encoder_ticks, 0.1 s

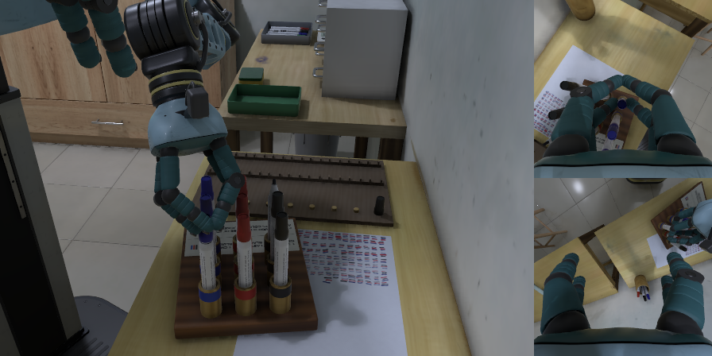R joints 92 37 -66 78 86 -115 -49, 536 -222 1137, 0 0 -100, 0 100 0, 112, tips 19 -66 131, 19 66 131, -19 66 131, -19 -66 131. L joints 42 13 -57 99 27 -78 118, 527 -50 924, 49 -33 -81, -56 -83 0, 0, tips 19 4 130, 19 -6 130, -19 -14 131, -19 11 130. Torso joints 723. Base. Camera 822 -383 1241, -47 72 -51, 84 55 0
3097,2465,1299,2933,3027,737,1486,112,19,-66,131,19,66,131,-19,66,131,-19,-66,131,2531,2198,1403,3170,2357,1165,3387,0,19,4,130,19,-6,130,-19,-14,131,-19,11,130,723,0,0,2048

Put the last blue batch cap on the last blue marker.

3097,2464,1299,2932,3027,737,1485,112,19,-66,131,19,66,131,-19,66,131,-19,-66,131,2525,2198,1400,3163,2352,1178,3385,0,19,-6,125,19,10,122,-19,3,123,-19,-7,122,723,0,0,2048
